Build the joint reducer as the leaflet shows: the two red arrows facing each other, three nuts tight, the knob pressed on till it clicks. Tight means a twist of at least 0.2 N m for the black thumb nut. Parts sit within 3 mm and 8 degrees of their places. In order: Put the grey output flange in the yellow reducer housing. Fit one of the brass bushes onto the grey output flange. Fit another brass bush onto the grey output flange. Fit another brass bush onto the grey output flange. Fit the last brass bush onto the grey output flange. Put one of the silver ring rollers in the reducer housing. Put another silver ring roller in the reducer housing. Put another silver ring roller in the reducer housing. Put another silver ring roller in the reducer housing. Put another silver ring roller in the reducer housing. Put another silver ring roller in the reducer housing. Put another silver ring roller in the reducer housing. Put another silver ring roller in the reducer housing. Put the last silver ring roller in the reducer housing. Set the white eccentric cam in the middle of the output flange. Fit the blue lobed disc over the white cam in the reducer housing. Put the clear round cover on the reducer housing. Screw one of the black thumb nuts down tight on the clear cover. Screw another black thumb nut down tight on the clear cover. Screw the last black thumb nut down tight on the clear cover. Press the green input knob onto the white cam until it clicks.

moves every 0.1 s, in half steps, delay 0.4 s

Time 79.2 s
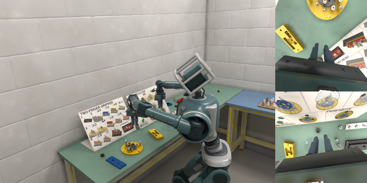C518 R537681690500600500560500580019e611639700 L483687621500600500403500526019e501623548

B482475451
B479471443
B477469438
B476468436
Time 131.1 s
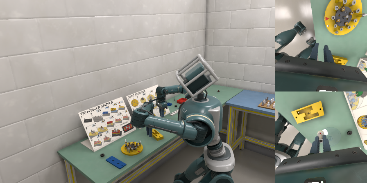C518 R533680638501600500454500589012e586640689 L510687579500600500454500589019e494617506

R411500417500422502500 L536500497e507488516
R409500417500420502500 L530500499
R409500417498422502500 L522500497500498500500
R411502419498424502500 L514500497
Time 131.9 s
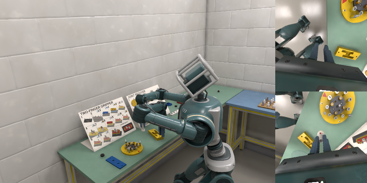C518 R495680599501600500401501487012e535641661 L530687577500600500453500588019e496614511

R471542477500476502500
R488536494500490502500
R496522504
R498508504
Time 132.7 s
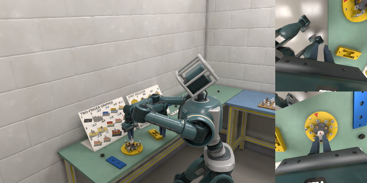C518 R476690580500600500426500432012e523644639 L531687577500600500453500588019e496614512

hold
R500502500
R502506498500498500500
R502508498
R502510498500498500500
R500516500
R500522500
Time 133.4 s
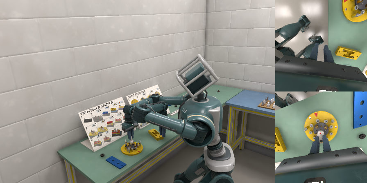C518 R475690580500600500426500433012e523644639 L531687577500600500453500588019e496614512

R500528500
R500530500
R500524500
R500514500
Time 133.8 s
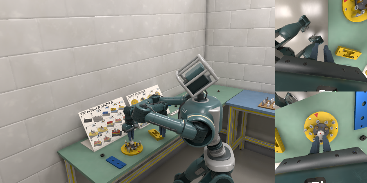C518 R476693580500600500427500432012e523645639 L531687577500600500453500588019e496614512

hold
R500504500
hold
hold
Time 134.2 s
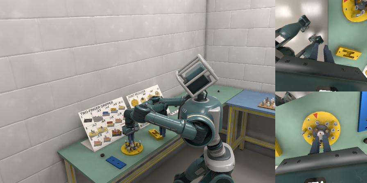C518 R476699580500600500427500432012e523648639 L531687577500600500453500588019e496614512

R500504500500500500512
hold
hold
hold
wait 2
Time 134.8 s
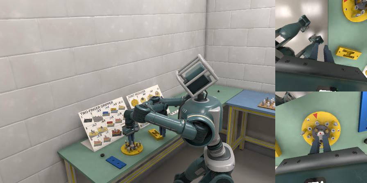C518 R476699580500600500427500432014e523648639 L531687577500600500453500588019e496614512

R500474500
R502448504500502500500
R513442524500512500500
R526454547500524498500
R535470565500532498500
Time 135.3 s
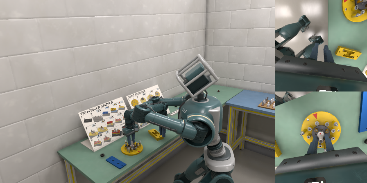C518 R476700580500600500427500432024e523649639 L531687577500600500453500588019e496614512

R539484575500536500500
R545494584500542500500
R552498596500548500500 L498500502
R556500602500552500500 L496500510
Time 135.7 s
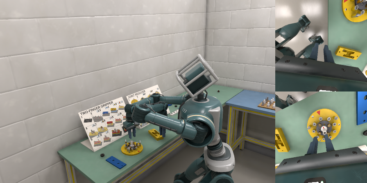C518 R479689585500600500421500439024e525644644 L531687577500600500453500588019e496614512

R558500606500554498500 L493500520
R558500606500554498500 L489500530
R556500606500552498500 L486500541
R556500606500552498500 L482500551
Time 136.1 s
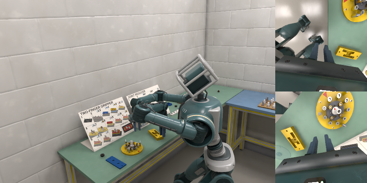C518 R488687604499600500405499467024e536644662 L531687577500600500453500588019e496614512

R556500608502554500500 L480500557
R556500606502554500500 L480500557
R558500606500552498500 L480500555
R556500606500552498500 L482498549e511502534
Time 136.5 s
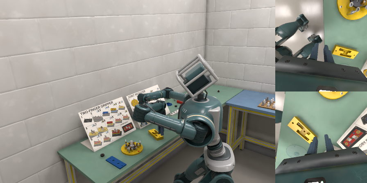C518 R501687628500600500400500508024e556644679 L529687583500600500453500588019e497615517

R554500604500552500500 L486498541
R550500592502546500500 L487500535
R543500576502538500500 L489502528
R530500557500528500500 L493500520
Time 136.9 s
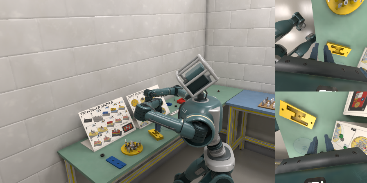C518 R513687652500600500412500548024e579643688 L524687596500600500453500588019e498618526

R519500537500520498500 L494500512500500500500
R509500520 L496500506
hold
hold
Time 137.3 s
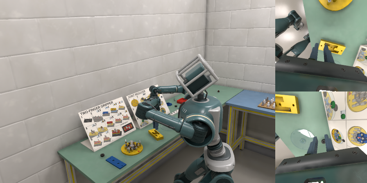C518 R524687673499600500434500575024e597641690 L521687604500600500453500588019e501619532

hold
B500498499
B499494497
B498489494
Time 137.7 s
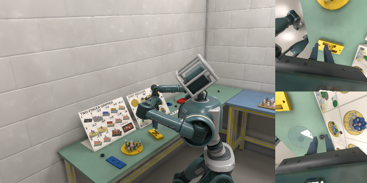C518 R526687678500600500441500581024e600641690 L520687606500600500453500588019e501619533

L502500502 B497483490
B496478487
B495474485
B494470483
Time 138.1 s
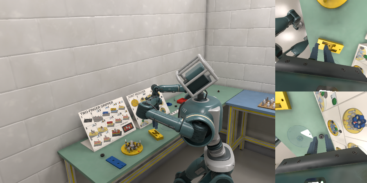C518 R528687680500600500442500581024e601641691 L521687608500600500454500589019e501619535

B494468481
B494466480
B493466480
B493466480
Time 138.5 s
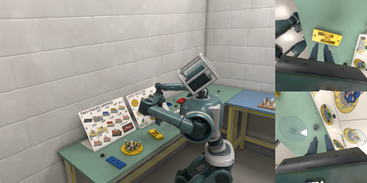C518 R537687692500600500445500584024e610641699 L528687620500600500458500591019e505619547

B494467481
B494469482
B495473484
B496477486
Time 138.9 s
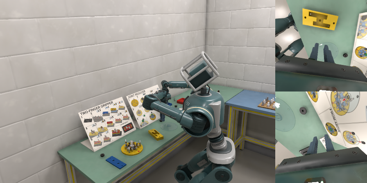C518 R553687710500600500450500587024e626641712 L539687638500600500463500593019e511619566

B497482489
B497487492
B498493496
hold
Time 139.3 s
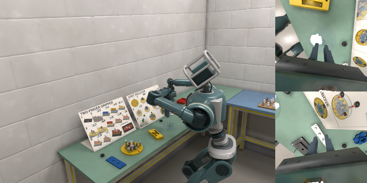C518 R567687724500600500455500589024e640641722 L550687653500600500468500595019e518619583

hold
hold
hold
R507500528
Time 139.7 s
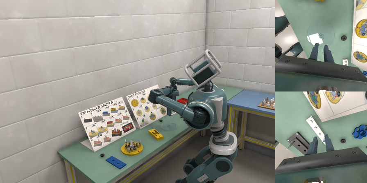C518 R573687729500600500457500590024e647641727 L554687659500600500470500595019e521619591

R514500557
R517500587
R516500609
R507502620
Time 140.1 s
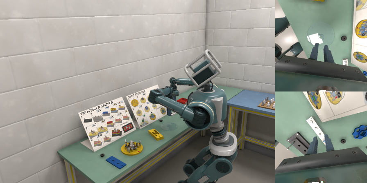C518 R572687729500600500457500590024e647641727 L553687658500600500470500595019e521619591

R495502622
R479500617
R464500607
R461510586
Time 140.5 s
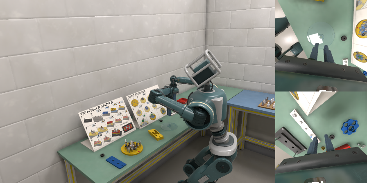C518 R576687750500600499457501590024e648641727 L553687658500600500470500595019e521619591

R464518563
R476526541
R487528521
R494520508
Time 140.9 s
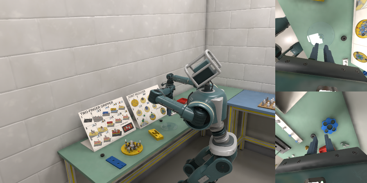C518 R570687775500600498457502590024e632643729 L553687659500600500470500595019e521619591

hold
hold
R500500500502500500500
R500500500
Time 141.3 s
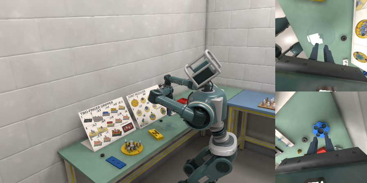C518 R566693782500600499457501590024e618644728 L553687659500600500470500595019e521619591

hold
hold
R500514498500500500520 L500524500500500500527
R502532496 L500550498
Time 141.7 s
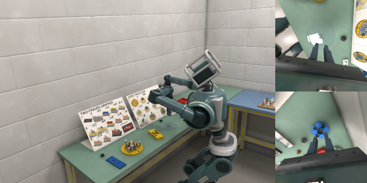C518 R566693782500600500457500590024e618644728 L553687658500600500470500595019e521619591

R502544496 L500568498
R500546498 L500574498
R500542500 L500570498e500532510
R500536500500498500500 L500558498e502520508
R500528500 L500542500e502520508
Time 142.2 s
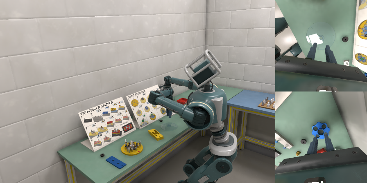C518 R566697782500600500457500590024e619646728 L553692658500600500470500595034e521622591

R500520500 L500530500
R500510498 L500516500
hold
hold
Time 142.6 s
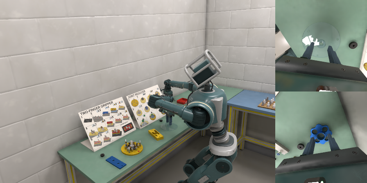C518 R566706782500600500456500590044e619649728 L553707658500600500470500595046e520629593

R500500500500500500477 L498500500500500500475
hold
hold
hold
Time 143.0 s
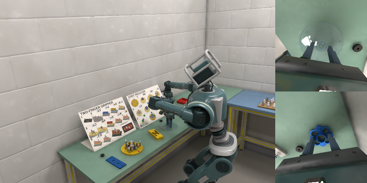C518 R566709781500600500456500590044e619650728 L554711658500600500470500595046e520632594

hold
hold
R500472500 L500488500
R500442500 L500474500
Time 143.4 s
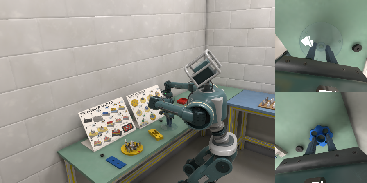C518 R566709781500600500456500590032e619650728 L553711658500600500470500595031e520632594

R500416498 L502460500
R504406492500502500500 L502450500
R509420472500504500500 L500442500
R516444445500506500500 L500440498e502466492
R525468423498508500500 L492440498500502500500e502464490
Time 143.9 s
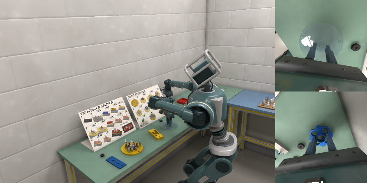C518 R566703781500600500456500590032e620648728 L553709658500600500470500595031e520631593

R528486403498508500500 L484444499500504500500
R522496387498510500500 L472458497500506500500
R509500380498512500500 L462470493500508500500
R493502378496512500500 L456480492500508500500
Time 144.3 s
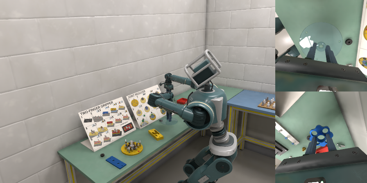C518 R568685775500600501459499591032e627643729 L553697658500600500470500595031e520624592

R479502377496512500500 L452486494500510500500
R463500379498514500500e482498505 L446490494500512500500
R451502384498514500500e458498510 L442494492500512500500
R442502388498512500500 L438498490500512500500
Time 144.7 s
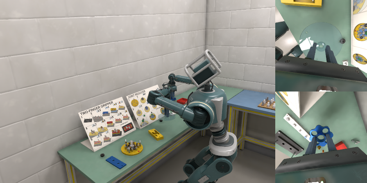C518 R573683752500600501466499594032e644642728 L547687657500600500475500597031e519620588

R436500392498512500500 L434500489500514500500
R434500396500512500500 L434498491500514500500e489502480
R434500396500512500500 L438498490500514502500
R432500397500512502500 L444498492500512502500
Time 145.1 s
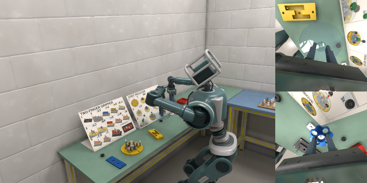C518 R566683725500600500475500597032e641641728 L536685655500600500483500599031e515621583

R432500401500512502500 L450500492500510500500
R440500410498512500500 L460500496500508500500
R451498424498510500500 L468500495500506500500
R466498445500506502500 L478498497500504500500
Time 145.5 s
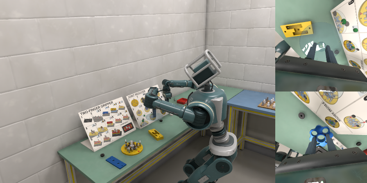C518 R552683702500600500484500599032e621644729 L521684653500600500494500600031e513622578

R477500463500504502500 L484498499500504500500
R487500482
R496500496 L498500500
hold
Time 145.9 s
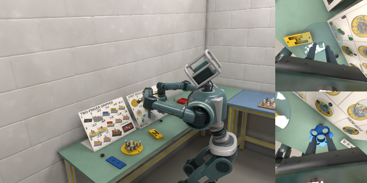C518 R539683682500600500493500600032e600645723 L512685652500600500500500600031e511624576

hold
B500502503
B502507513
L500498498 B504515526
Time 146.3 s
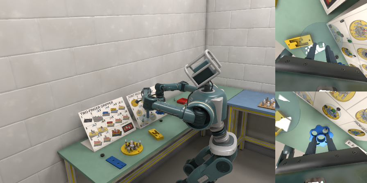C518 R536683677500600500495500600032e595645721 L509685652500600500502500600031e511625576

B505522539
B505527548
B506531554
B507532557
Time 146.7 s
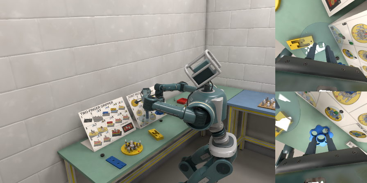C518 R533683673499600500492500600032e592645720 L507685647500600500499500600031e511625573

B506531557
B505529552
B505524543
B504518533
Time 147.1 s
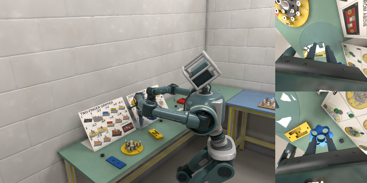C518 R514683649500600500477500597032e568645705 L493684619500600500484500599031e508624549

L500500502498500500500 B503511521
hold
hold
hold
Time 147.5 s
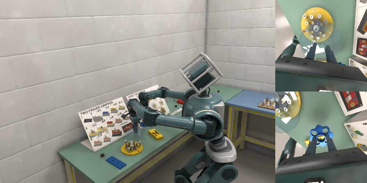C518 R500683622500600500463500593032e544645685 L483685590500600501470499595031e509625521

hold
hold
hold
hold
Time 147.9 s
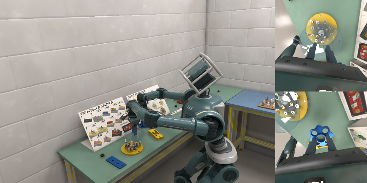C518 R498683618500600500460500592032e538645680 L482685586500600500467500595031e510625515

R485500477 L491500472
R470500447e462486459 L478500441
R455500420e445474434 L466500409
R442498404 L462498389
R442500402 L457498380
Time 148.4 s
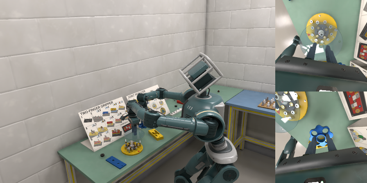C518 R498683618500600500460500592032e538645680 L482685585500600500467500594031e510624515

R446502408 L457500380e519502417
R451510418 L462500391e519500433
R457520430500502502500 L466498407e518502447
R470540451 L475498431e515504461
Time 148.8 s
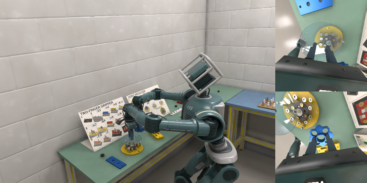C518 R489684602500600500460500592032e527642666 L476685567500600500467500594031e511625500

R483558471 L484498457500500500500e509500478
R491558486 L493498480
R498542496 L498498494
R500522500
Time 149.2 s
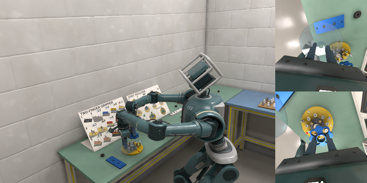C518 R479686583500600500461500592032e519642646 L467685543500600500467500595031e515626484

hold
hold
hold
hold
